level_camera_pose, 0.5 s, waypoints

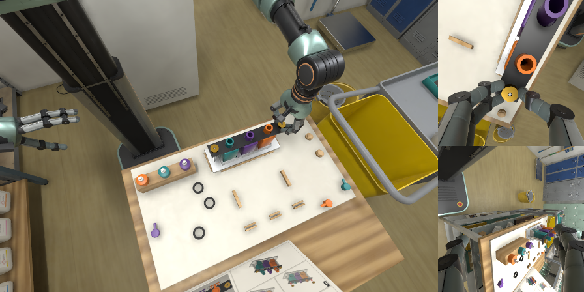R -389 496 236, 67 65 36, 59 -76 27, 126, tips 0 -75 146, 12 74 147, -12 74 147. L 231 550 310, 0 100 0, -69 0 73, 18, tips 0 18 145, 12 -18 145, -12 -17 146. Base. Camera 692, 5 92 38, 100 -5 0
R403624309567565536559424527126t500500500i500500500m500500500 L558637328500600500431500573018t500500500i500500500m500500500 B500500500

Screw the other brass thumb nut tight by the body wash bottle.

L558638328500600500485500599001t500482492i500514495m500512495
